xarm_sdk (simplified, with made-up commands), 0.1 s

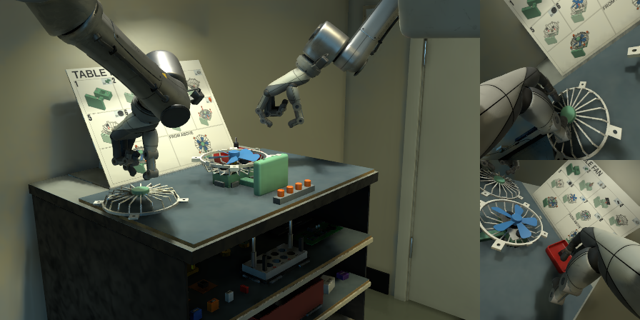R 647 -195 113, 0 1 -100, 79 61 1, 22, tips 15 24 122, 17 78 123, 7 47 80, -11 44 71. L 641 206 64, 0 0 -100, -99 -13 0, 19, tips 16 -26 122, 17 -75 123, 7 -47 80, -11 -43 71. Camera -245 675 346, 75 -62 -25, -64 -77 -2
right.set_servo_cartesian([647.1, -194.9, 113.1, 179.7, -0.1, 127.7])
right.set_gripper_position(184)
right.move_thumb(15.3, 23.7, 121.8)
right.move_index(17.0, 77.8, 123.2)
right.move_middle(6.9, 46.8, 79.7)
right.move_ring(-10.6, 43.7, 71.2)
left.set_servo_cartesian([641.2, 205.9, 63.7, 179.8, 0.3, -82.5])
left.set_gripper_position(155)
left.move_thumb(15.7, -26.2, 122.1)
left.move_index(17.2, -75.5, 123.4)
left.move_middle(7.2, -47.3, 80.1)
left.move_ring(-10.5, -43.4, 71.0)

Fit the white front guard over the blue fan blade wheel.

right.set_servo_cartesian([647.3, -195.0, 113.0, 179.7, -0.2, 127.7])
right.set_gripper_position(185)
right.move_thumb(15.5, 23.6, 121.9)
right.move_index(17.0, 77.9, 123.2)
right.move_middle(6.9, 46.9, 79.4)
right.move_ring(-10.6, 43.7, 71.3)
left.set_servo_cartesian([641.4, 206.8, 44.9, 179.9, 0.3, -82.4])
left.set_gripper_position(234)
left.move_thumb(14.7, -20.0, 122.1)
left.move_index(16.2, -81.5, 123.4)
left.move_middle(7.1, -47.3, 80.2)
left.move_ring(-10.5, -43.4, 71.1)
